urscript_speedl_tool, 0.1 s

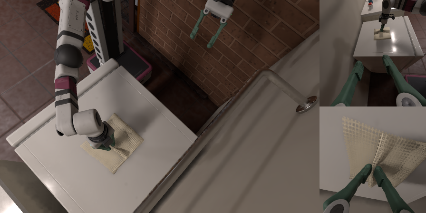R -94 783 113, 19 97 -18, 67 0 74, 7. L 217 531 441, -38 61 -69, -88 0 48, 50. Camera 1669, 12 93 33, 99 -13 0

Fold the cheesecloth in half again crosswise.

speedl(in_tool([0.002, -0.016, 0.011, 0.00, 0.00, 0.00]), a=5) # right
rq_move(241) # right
speedl(in_tool([0.000, 0.000, 0.000, 0.00, 0.00, 0.00]), a=5) # left
rq_move(127) # left
